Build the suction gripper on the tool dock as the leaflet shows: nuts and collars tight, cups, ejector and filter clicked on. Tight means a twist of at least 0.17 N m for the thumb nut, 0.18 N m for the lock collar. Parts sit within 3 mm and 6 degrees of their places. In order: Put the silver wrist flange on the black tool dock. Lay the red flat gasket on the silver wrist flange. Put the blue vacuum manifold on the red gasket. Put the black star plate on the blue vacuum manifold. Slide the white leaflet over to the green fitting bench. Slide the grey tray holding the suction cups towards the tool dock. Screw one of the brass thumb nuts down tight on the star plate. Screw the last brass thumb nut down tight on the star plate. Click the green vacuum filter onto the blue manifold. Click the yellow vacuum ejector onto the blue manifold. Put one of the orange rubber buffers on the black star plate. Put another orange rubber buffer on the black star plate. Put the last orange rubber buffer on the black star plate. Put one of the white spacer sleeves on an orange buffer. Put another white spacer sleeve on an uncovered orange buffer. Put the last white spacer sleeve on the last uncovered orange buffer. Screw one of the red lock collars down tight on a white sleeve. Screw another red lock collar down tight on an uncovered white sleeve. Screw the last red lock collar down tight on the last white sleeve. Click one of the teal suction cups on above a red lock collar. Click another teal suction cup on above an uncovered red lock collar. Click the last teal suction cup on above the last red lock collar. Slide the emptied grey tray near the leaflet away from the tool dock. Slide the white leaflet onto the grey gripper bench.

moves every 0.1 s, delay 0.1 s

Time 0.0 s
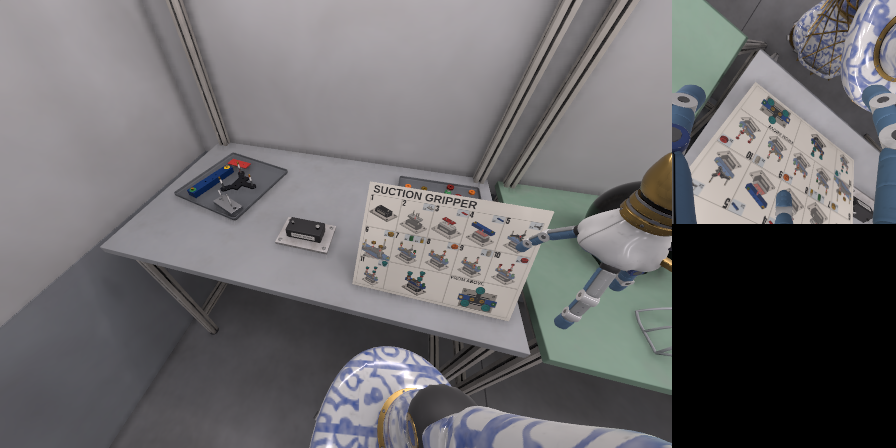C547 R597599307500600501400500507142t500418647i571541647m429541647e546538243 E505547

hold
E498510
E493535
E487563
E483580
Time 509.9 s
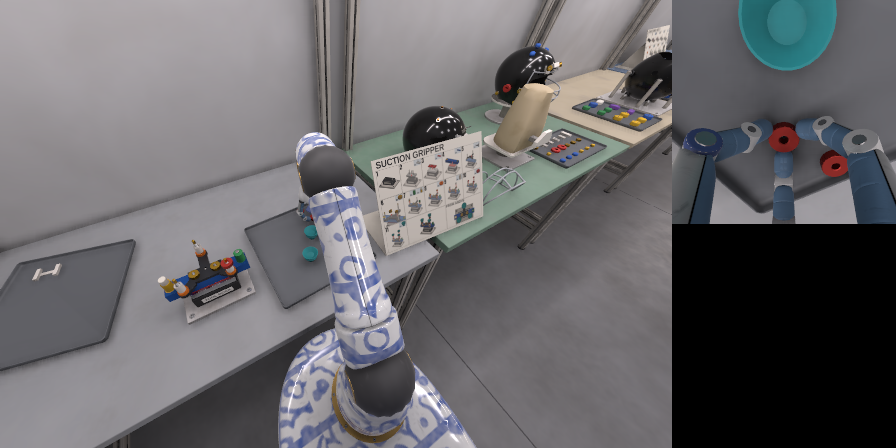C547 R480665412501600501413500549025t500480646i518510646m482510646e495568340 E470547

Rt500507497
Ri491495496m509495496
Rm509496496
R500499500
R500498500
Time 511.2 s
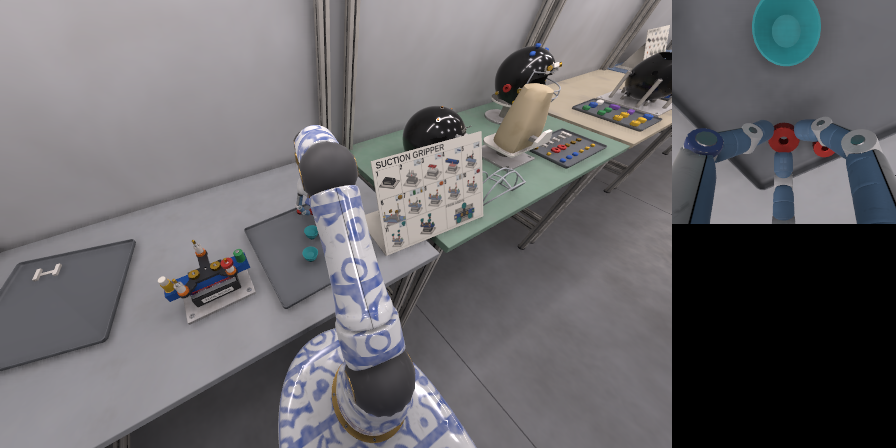C547 R479655411501600501411500546023t500481645i517510646m483509645e496564336 E470547

R487472489500484500500
R486479488500483500500
R486484488499483500500
R486487488499482500500
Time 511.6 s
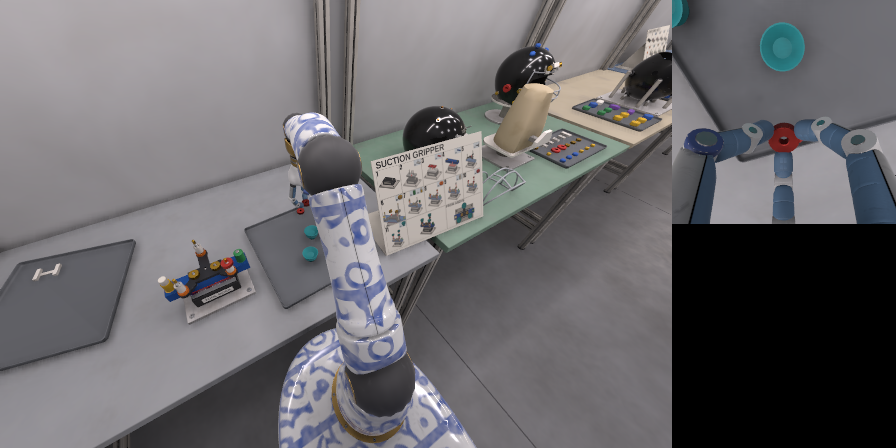C547 R474643407500600502403500525023t500481645i517510646m483509645e497559331 E470547

R485487488500482500500
R486489488500483500500
R486490489500483500500
R486491489500483500500
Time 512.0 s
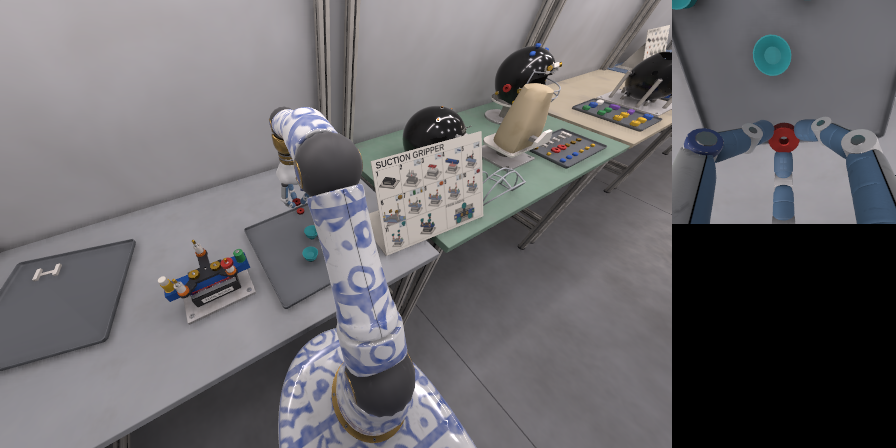C547 R468637402500600502400500498023t500481645i517510646m483509645e496556328 E470547

R486492488499483500500
R486492488499483500500
R486493488500483500500
R486494488500483500500
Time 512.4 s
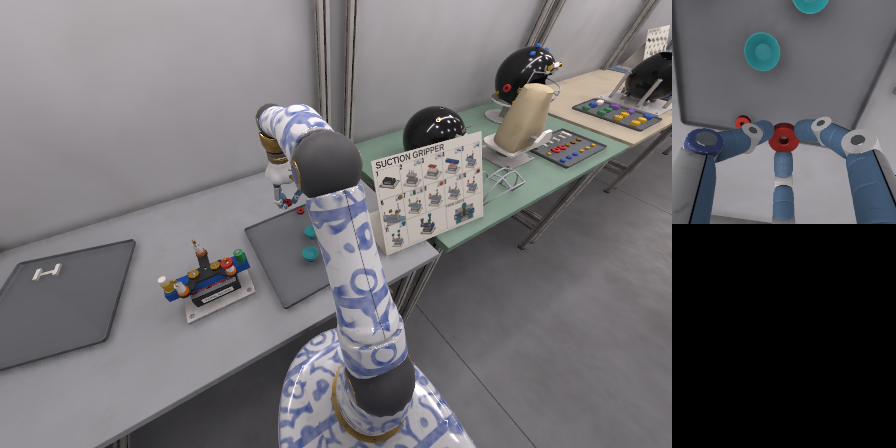C547 R461634397500600501404500472023t500481645i517510646m483509645e496554325 E470547

R485494488500483500500
R486495489500483500500
R486495488500482500500
R485496487500483500500
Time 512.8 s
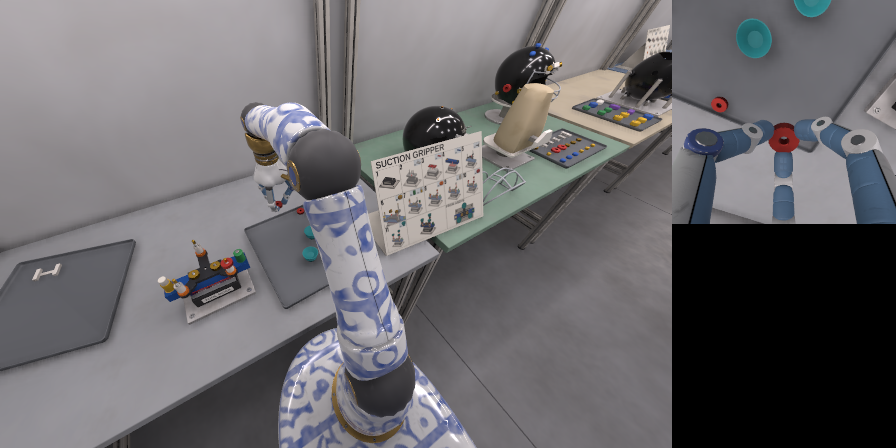C547 R455631392500600501415501448023t500481645i517510646m483509645e495552322 E470547

R485496487499483500500
R485495488499483500500
R485495489500482501500
R485496488500483501500e495498494
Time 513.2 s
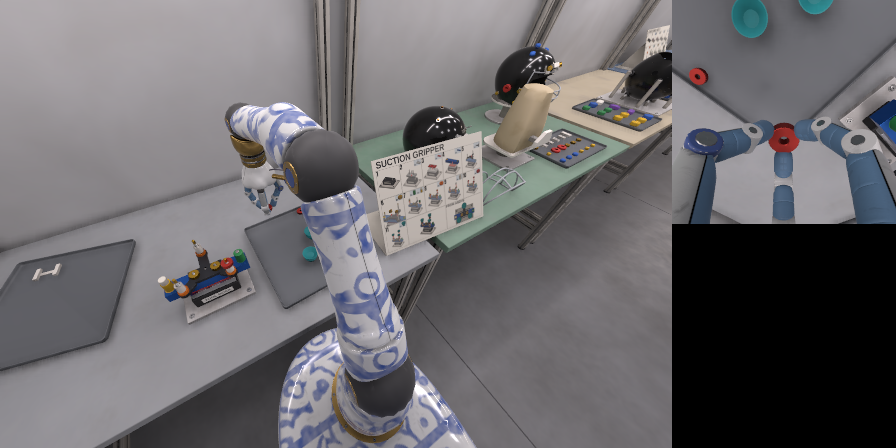C547 R448629386500600501431500428023t500481645i517510646m483509645e494552321 E470547

R485495488500483500500
R485495488500483500500
R486495488500483500500
R485495488500482500500
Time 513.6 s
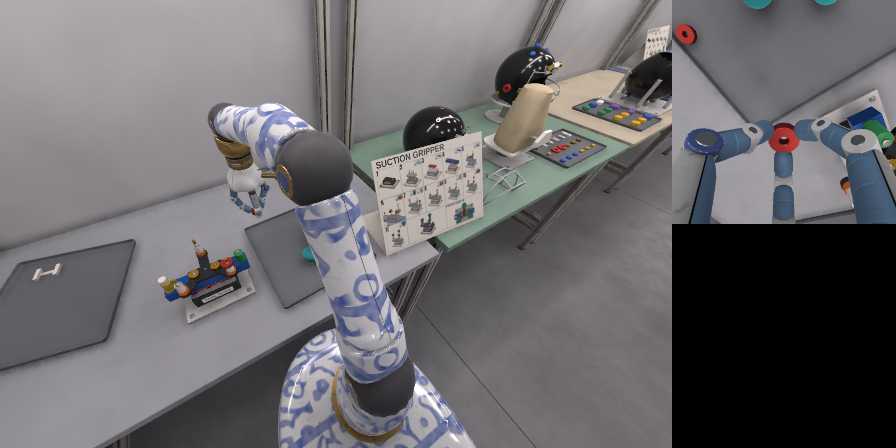C547 R442627381499600501452500412023t500481645i517510646m483509645e493551319 E470547

R485495488500482500500
R486495489500483500500
R487494489500483500500
R485495488500483501500
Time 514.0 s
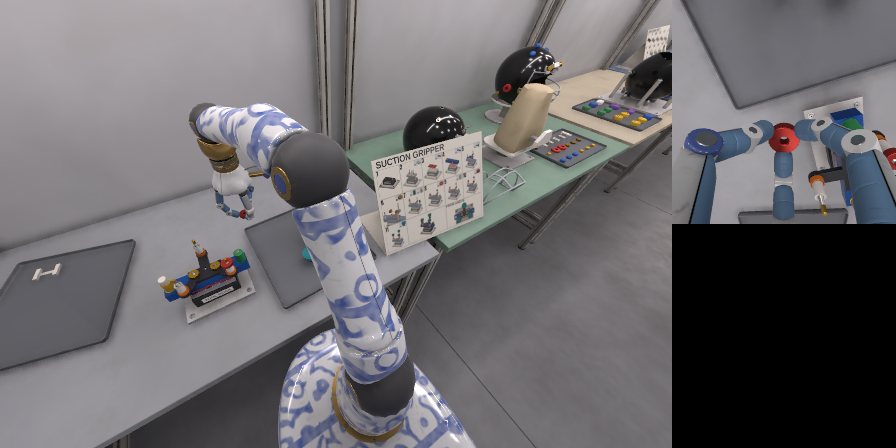C547 R435625376499600501477501403023t500481645i517510646m483509645e491551318 E470547

R484497488500483501500
R485497488500483500500
R485498489499483500500
R484498488499482500500
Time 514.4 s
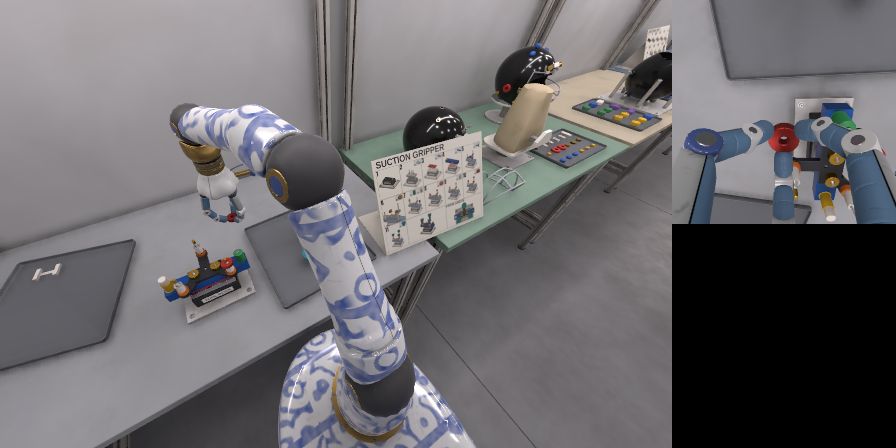C547 R428624371498600501503501400023t500481645i517510646m483509645e489551317 E470547

R484498487500482500500
R484498486500483500500
R483498486500483500500
R482499486500483501500
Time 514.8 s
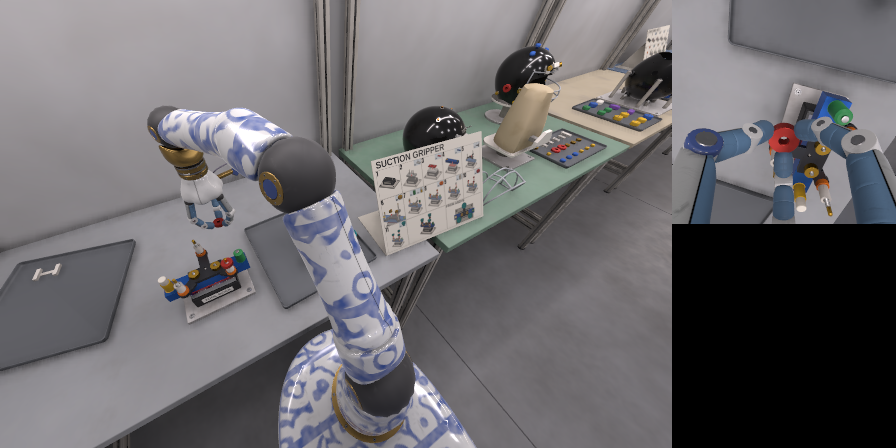C547 R420623364499600499533500406023t500481645i517510646m483509645e486553317 E470547

R482500485500483501500
R480503484500483500500i491496496m510497496
R478507484500484500500
R482507488500487500500
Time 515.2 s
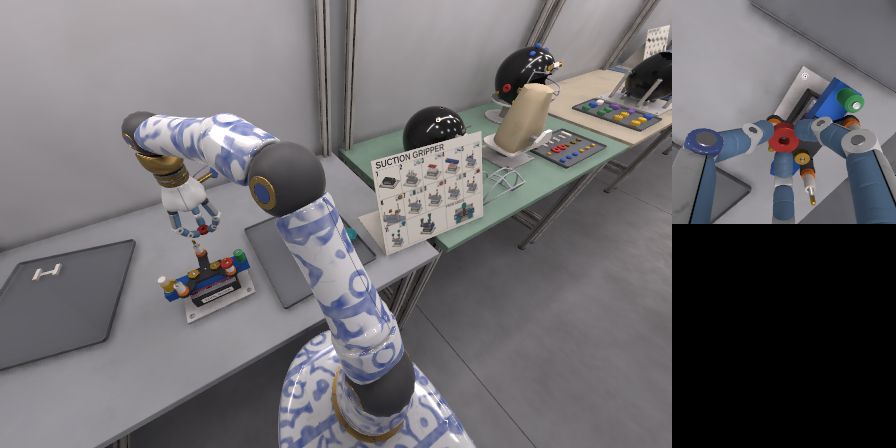C547 R412623359499600499554500416023t500481645i517510646m483510645e483554317 E470547

R489505492500492501500
R495503496500496501500
hold
hold
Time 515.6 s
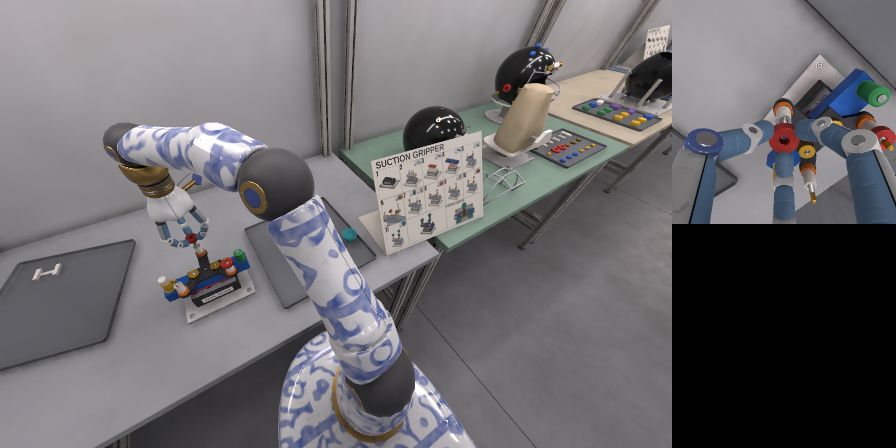C547 R407626354498600499565500424023t500481645i517510646m483510645e480556317 E470547

R500499500
hold
R500501500
R500502501
R500503501
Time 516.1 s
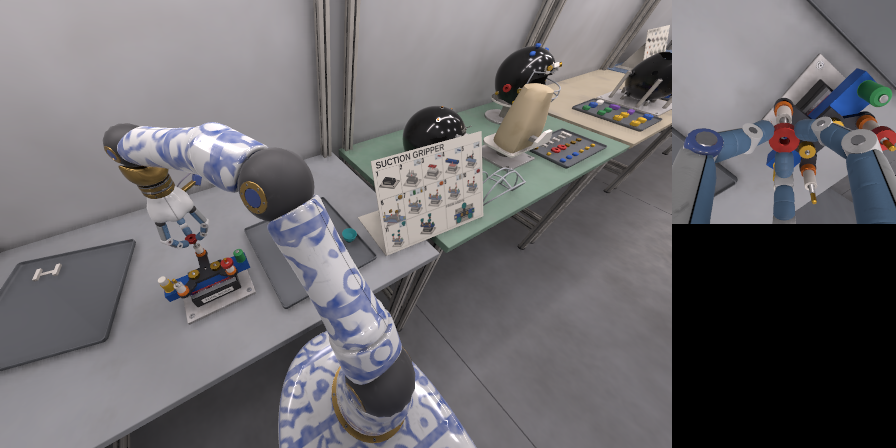C547 R407626354498600499565500424023t500481645i517510646m483510645e480556317 E470547

R500504501
R500505500
R500505500
R500505500
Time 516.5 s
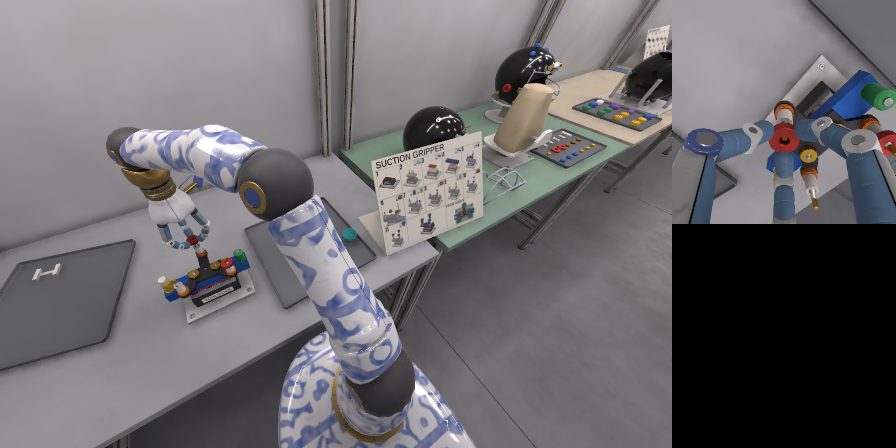C547 R407628355498600499565500424023t500481645i517510646m483510645e480556318 E470547

R500505500
R500505500
R500505500t500504499i491496496m508495497
R500504500
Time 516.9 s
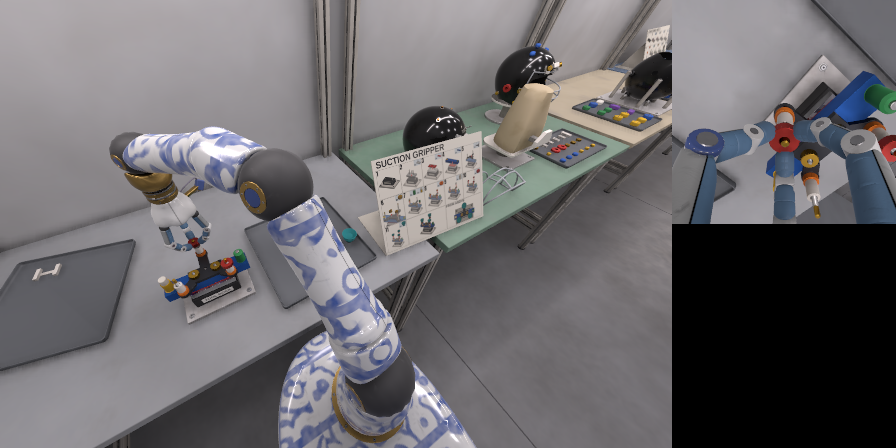C547 R406630355498600499565500424020t500483645i516509645m485510645e480557318 E470547

R500503499
R500503500i491496496
R500502500
R500502500
Rm508496496
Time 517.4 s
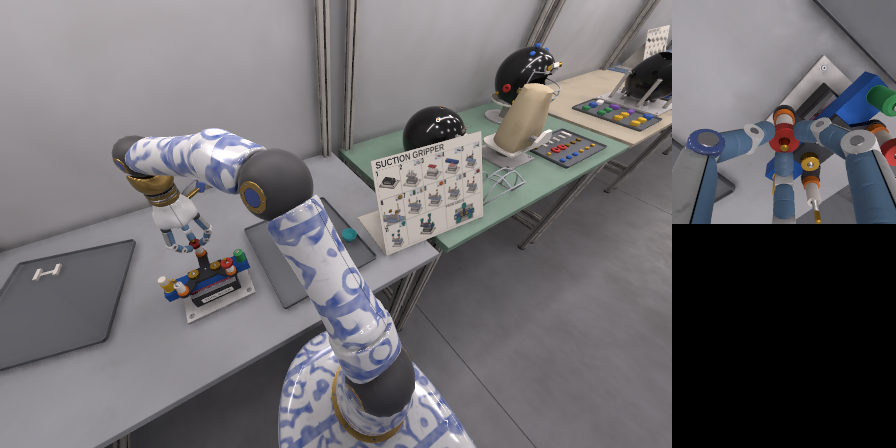C547 R406631355498600499565500424020t500482645i515509645m484509645e479557318 E470547

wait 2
R500502500500523499500
R500502500500546499500
R500502500500554500500
R500501500500555500500
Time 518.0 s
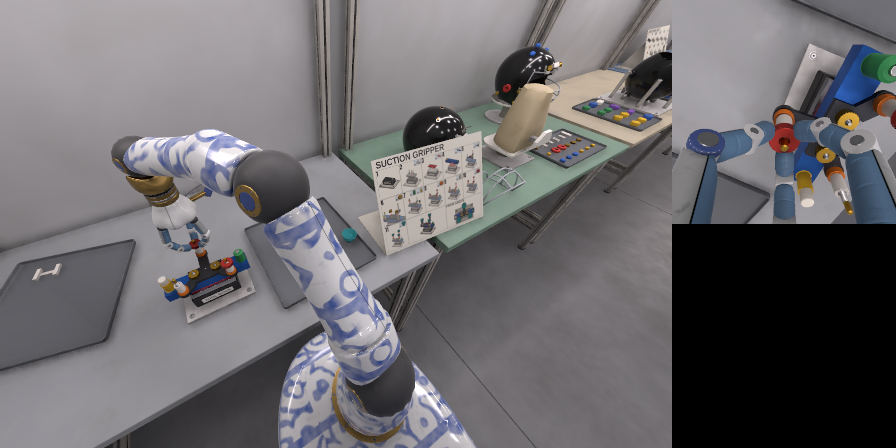C547 R407632355498600500527500404020t500482645i516509645m485509645e478556317 E470547

R500501500500555500500
R499502501500556500500
R499502501500556500500
R499502500500555500500
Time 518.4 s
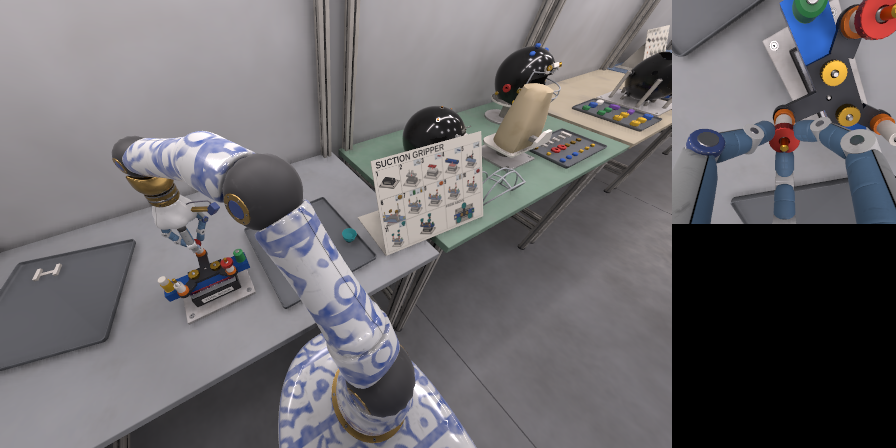C547 R407632355498600501447500415020t500482645i516509645m485510645e476555313 E470547

R500501500499554500500t500505498m507495497
R500501500499555500500
R500501500500555499500
R500501500500556499500
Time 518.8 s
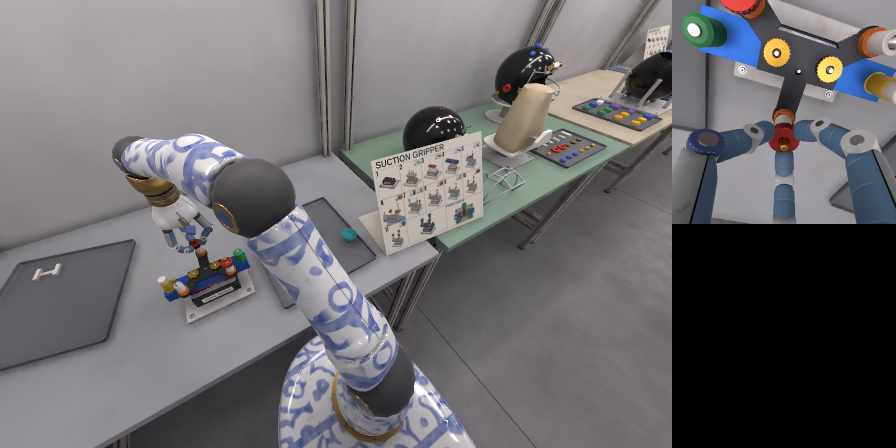C547 R408632355500600501402500482020t500482645i516509645m485509645e475555310 E470547

R500501501500556500500
R500501501500555500500
R500501500500556500500
R500501500500556500500
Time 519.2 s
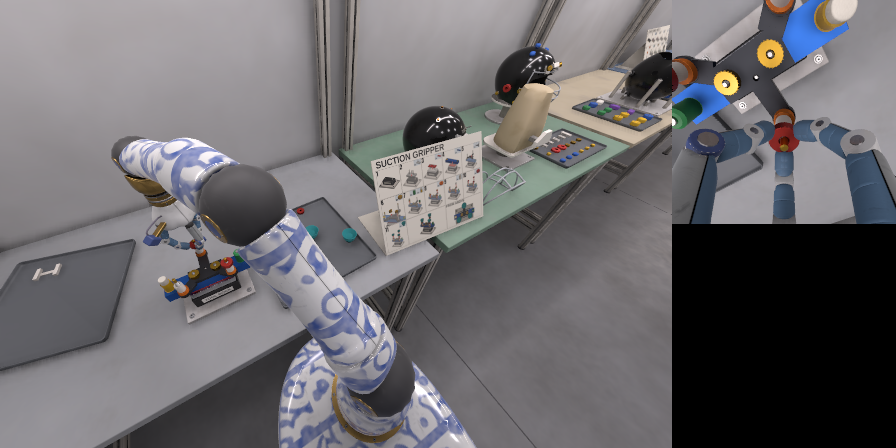C547 R408632354501600501420500560020t500482645i516509645m485509645e472555307 E470547

R500501501500555500500e492501490
R499501501500555500500
R499501500500555500500i490497496m506495496
R500501500500554500500
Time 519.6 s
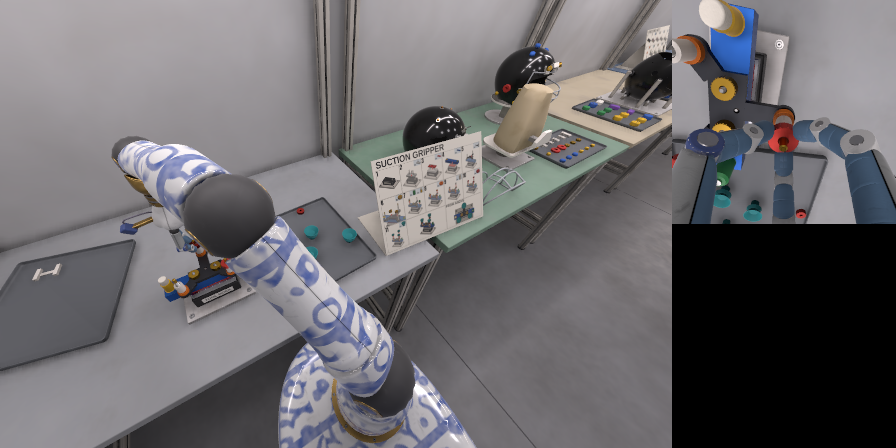C547 R407632354501600499490501600020t500482646i515509645m484509645e469556303 E470547

R500501500500556500500
R500501500500555500500
R500500500500555500500i492496497m508496497
R500500500500556499500
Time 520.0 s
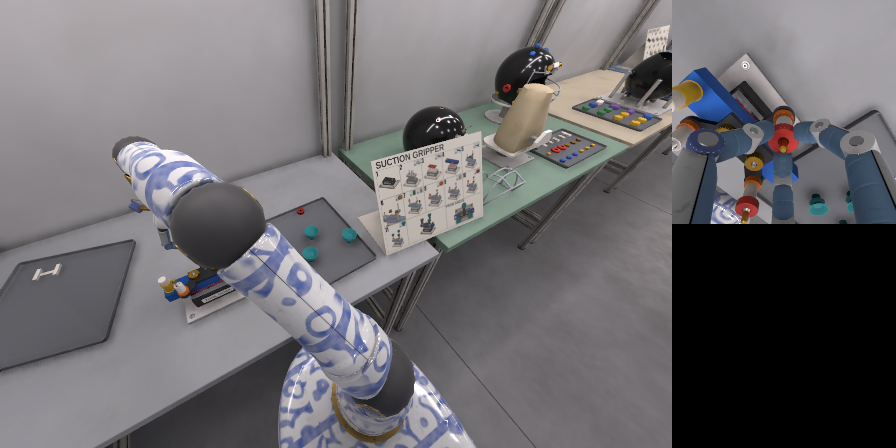C547 R407632354500600498567501574020t500482646i515509645m483508645e467556300 E470547

R500501500500555499500
R500501500500551500500
R500500500500532500500
hold
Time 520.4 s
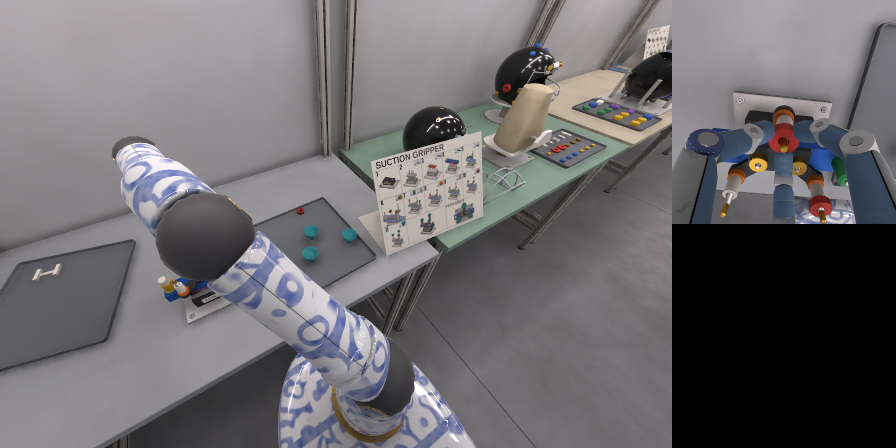C547 R406632354500600498600501507020t500482645i515509645m484509645e464558297 E470547

hold
Rt500505498i493496497m507495497
hold
Rt500504498m507496497
Rt500502499i496498498m504498498
Rt500501500i499500500m501500500
Rt500499500i501501500m499500500
Rt500498500i501501500m498501500
Rt500498500i502501500m498501500
Rt500497500i502501500m498501500
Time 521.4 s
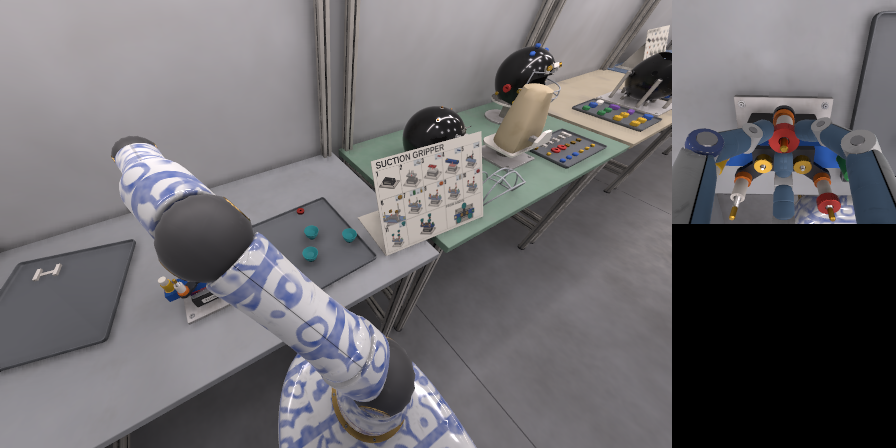C547 R406632354500600498600500503024t500480646i517510646m482510646e464558297 E470547

Rt500497500i503502500m497502500
Rt500496500i504502500
hold
Rt500498501i503501501m498501501
R500500500500496500500t500498501m499501501
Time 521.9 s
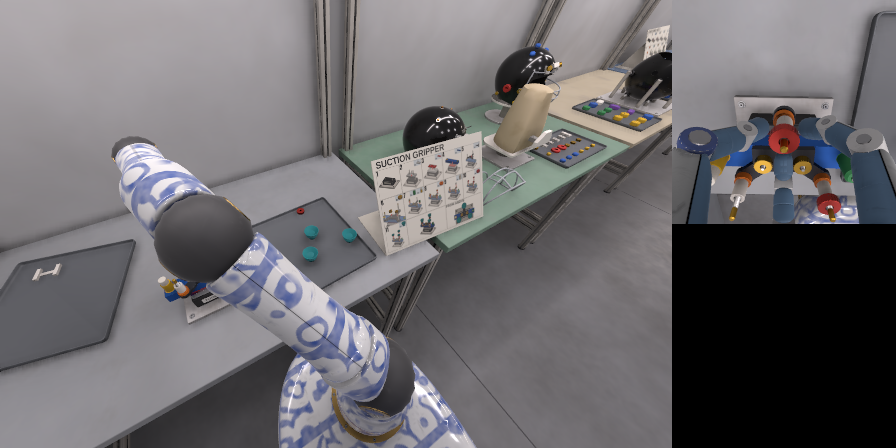C547 R406632354500600498600500503032t500476646i521512646m479512646e464558297 E470547

R500501500500489500500
R500501500500476500500
R500501500500460500500
R500500500500450501500
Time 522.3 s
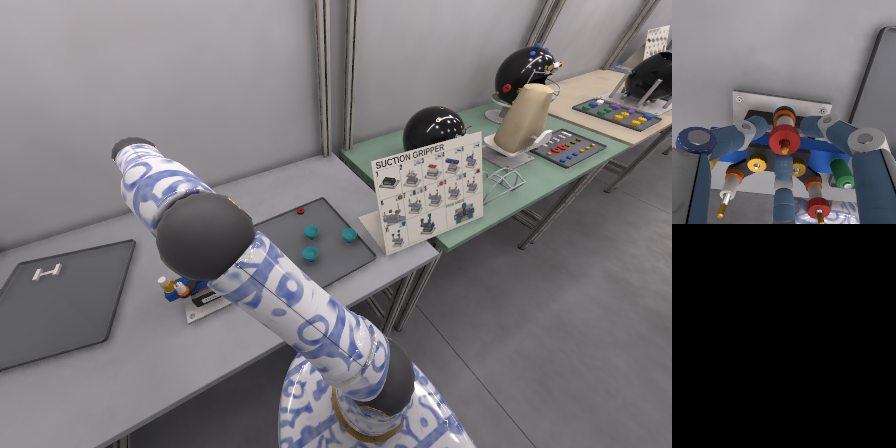C547 R406632354500600498595500530035t500474647i522513647m478513647e465557298 E470547

R500499500500447501500
R501499500500447500500
R501500500500447500500
R501500500500447500500
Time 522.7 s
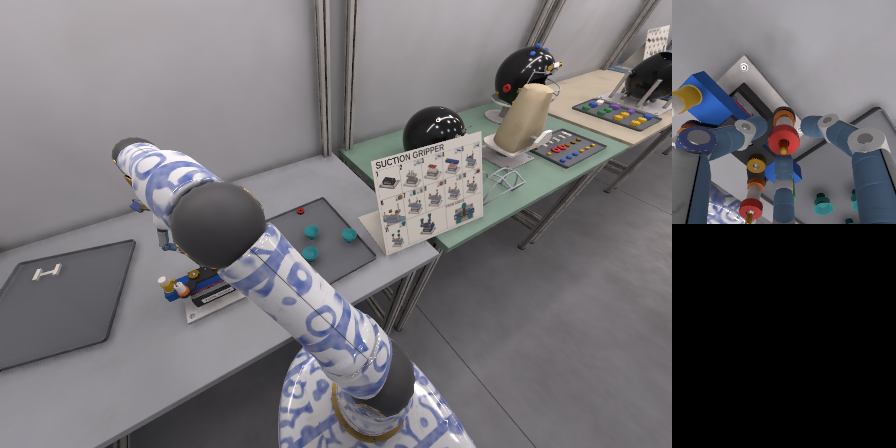C547 R407632353501600499554500584035t500474647i522513647m478513647e467556301 E470547

R501500500500446500500e504499504
R500500500500447500500
R499500500500447500500
R500499501500447500500
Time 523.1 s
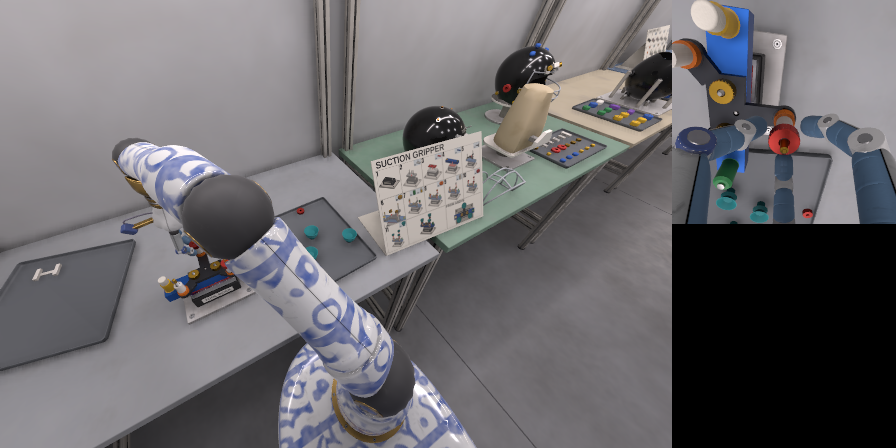C547 R408632353502600500476500597035t500474647i522513647m478513647e469556303 E470547

R500500501500446500500
R500500500500446500500
R500500500499447500500
R500499500499447500500
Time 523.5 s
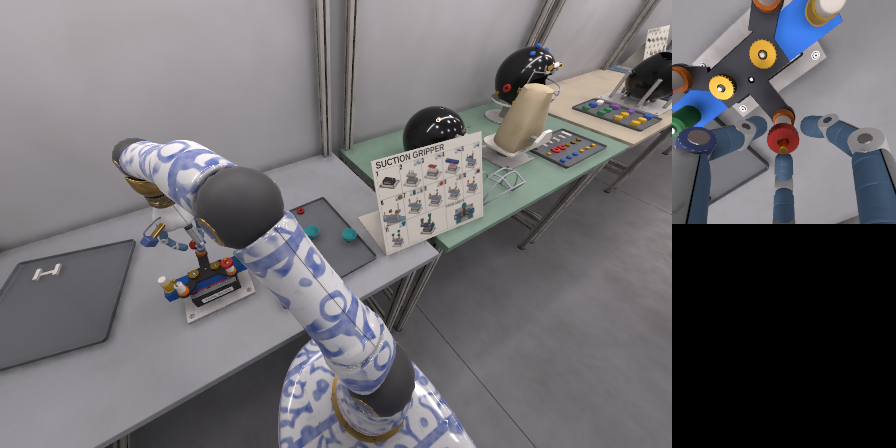C547 R408632354501600501409500540035t500474647i522513647m478513647e472555308 E470547

R500500500500447500500
R500500499500447500500
R500499500500446500500
R500499501500447500500
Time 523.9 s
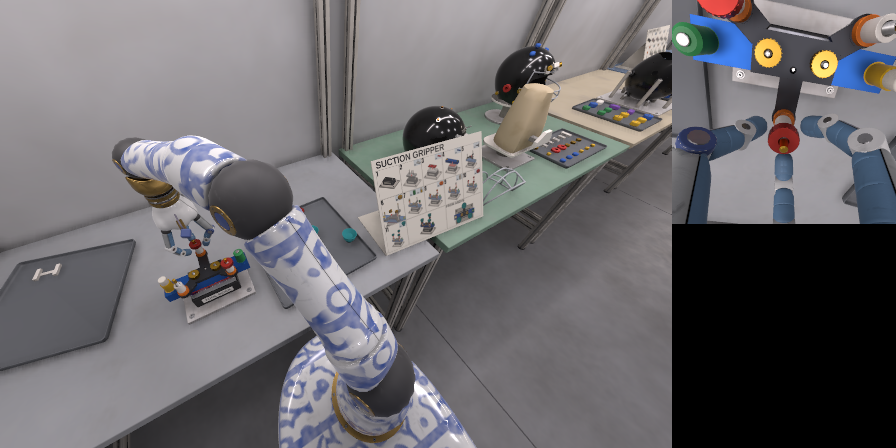C547 R408632355500600501407500462035t500474647i522513647m478513647e475556311 E470547

R500500500500447500500
R500500499500447500500
R500500500500446500500
R500500500500447500500
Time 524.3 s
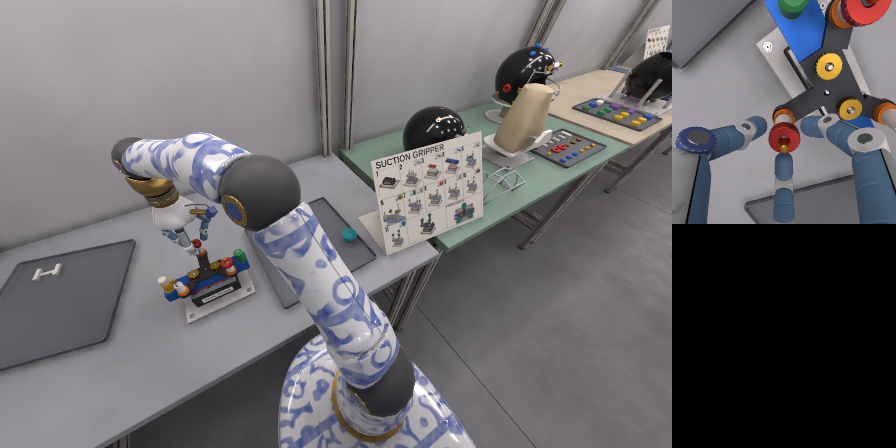C547 R407632355499600501455500411035t500474647i522513647m478513647e476556314 E470547

R500500500500448500500
R501500500500448500500
R501500500500447501500
R500500500500459501500
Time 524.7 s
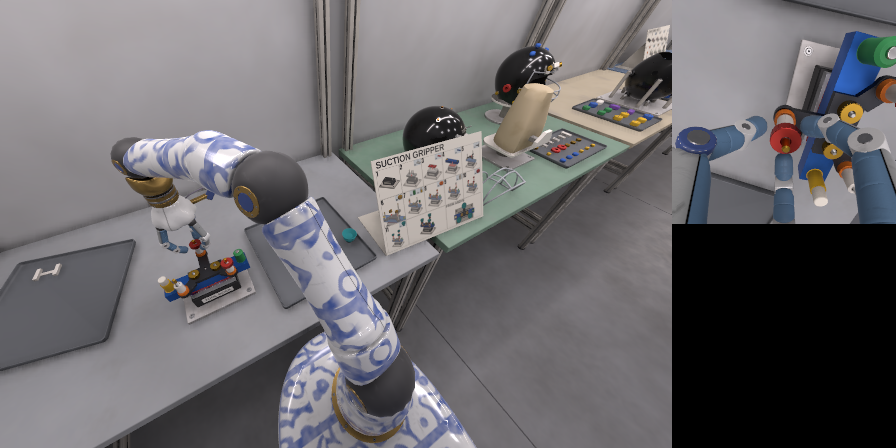C547 R407632355499600500533500406035t500474647i522513647m478513647e478557317 E470547

R500500500500481500500
R500500500500495500500
hold
Rt500505500i495497500m505497500
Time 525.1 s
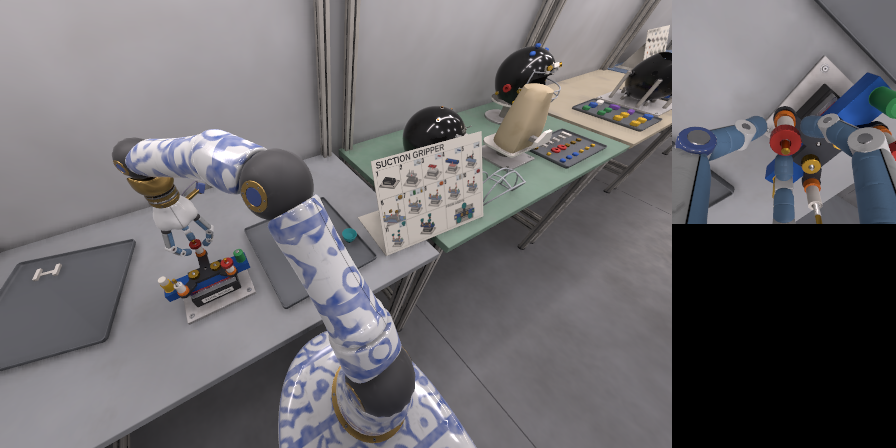C547 R406632355499600499566500424035t500474647i522513647m478513647e480557319 E470547

hold
Rt500505500i495497500
Rt500503499i496498499m504498499
Rt500505498i493496497m507496497
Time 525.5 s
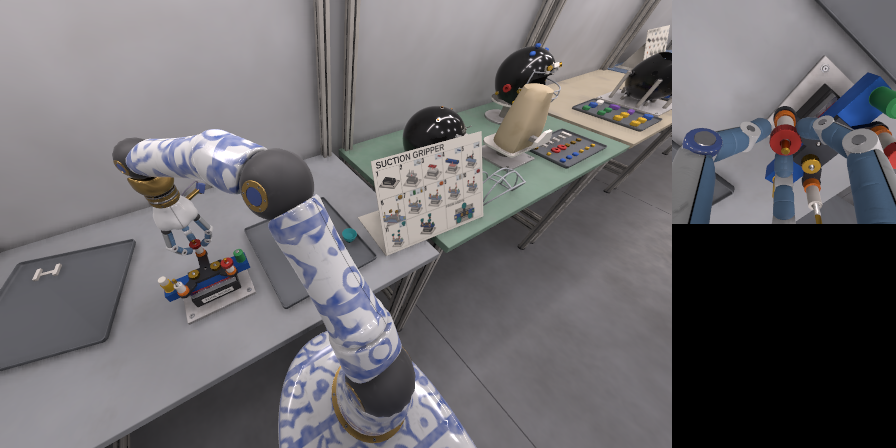C547 R406632355498600499565500424027t500479647i519511647m481510647e480557319 E470547

Rt500501500i498499499m502499499
R500500500500513500500i498499499m502499499
R500500500500535500500t500503499i494497498m506497498e495497491
R500500500500549500500t500507497i489495495m510493495
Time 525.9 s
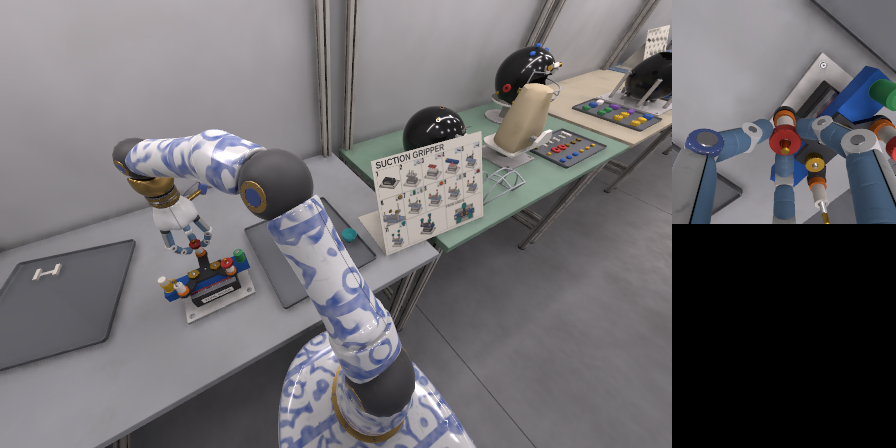C547 R406633355498600499553500415025t500480647i518510647m482511647e479557319 E470547

R500499500500554500500t500507497i489495495m511493495
R500499500500555500500t500505498m509494496
R499499500500555500500i490497496m508495496
R500499500500555500500t500504498i490498496
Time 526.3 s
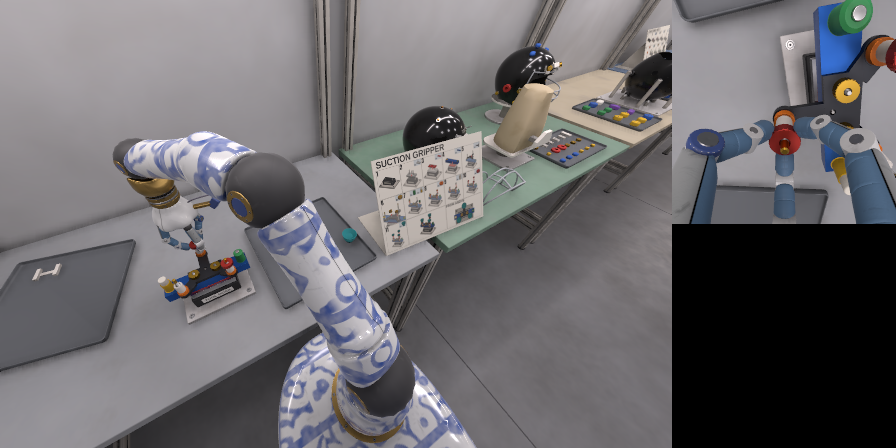C547 R407633355498600501475500403022t500481646i518508646m484510646e477556314 E470547

R500499500500555500500m506496497
R500499500500554500500i491499497
R500499500500554500500
R500499500499555500500t500505498i489498496m508495496
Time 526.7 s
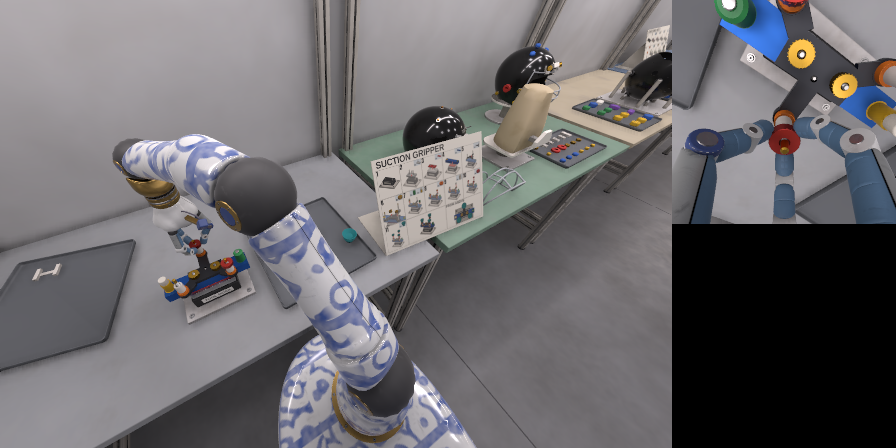C547 R408633355500600502407500462023t500481646i518508647m484510646e474555310 E470547

R500499500499554500500
R500499500500554500500
R500499500500554500500
R501499500500554500500
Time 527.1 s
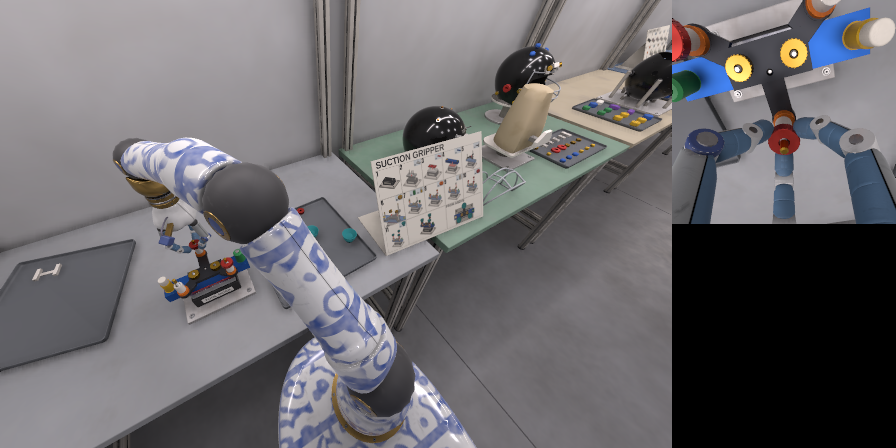C547 R408633354500600501406500533023t500481646i518508646m483510646e473555308 E470547

R501499500500555500500
R500499500500555500500
R500499500500555500500
R501499500500554500500
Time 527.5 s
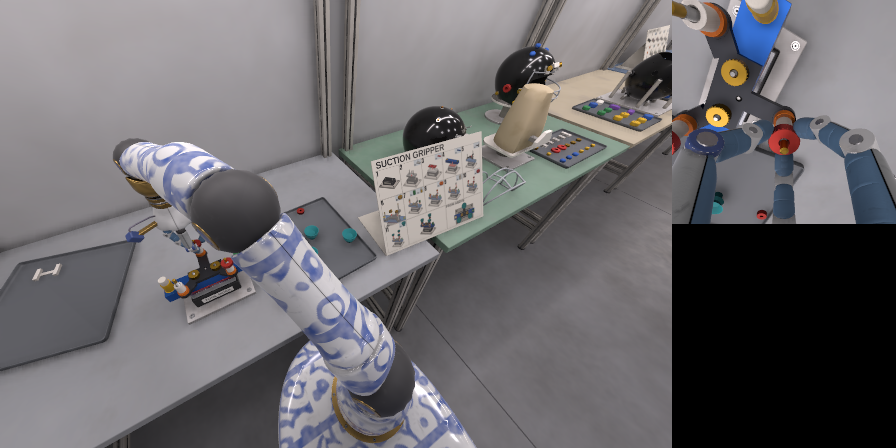C547 R408633353501600500461500592023t500481646i518508647m483510646e471555305 E470547

R501499500500555500500
R500499501500555500500e491503490
R500499501500555500500
R500499500500555500500i490499496m508496496
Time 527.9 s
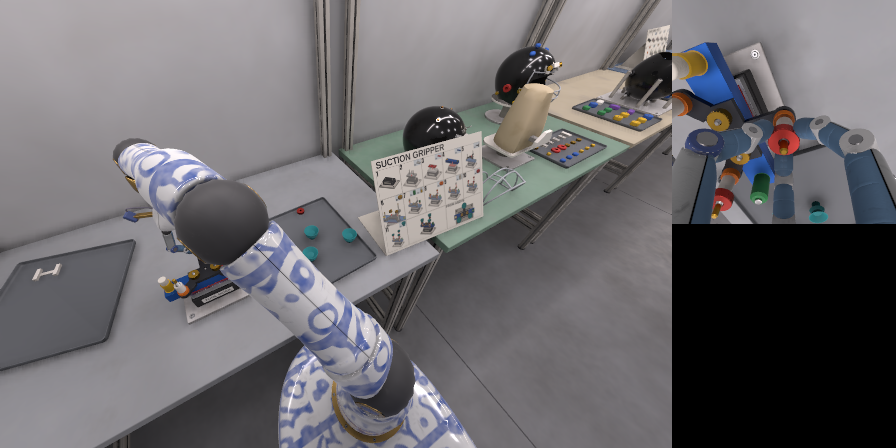C547 R407633353501600499542501591023t500481646i517508646m483509646e468556301 E470547

R500499500500554500500t500505498
R500499500500555500500
R501498500500555500500
R501498500500543500500
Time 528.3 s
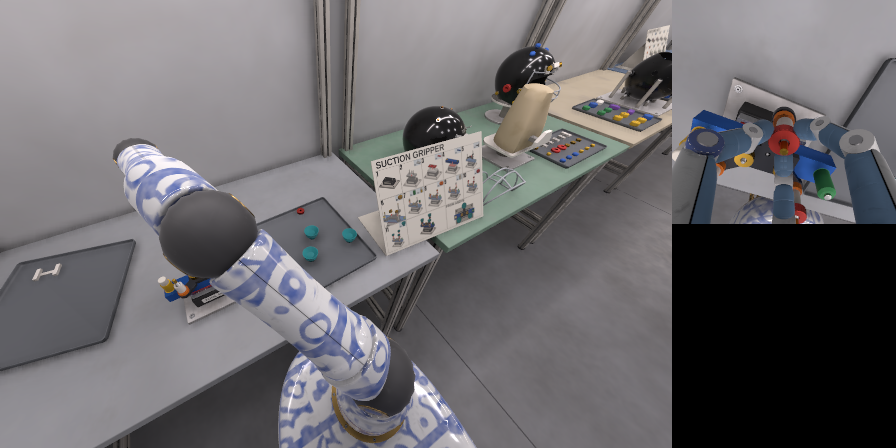C547 R406633354500600498595501531023t500481646i517509646m483510647e465557298 E470547

R500499500500521499500
R500499500
hold
hold
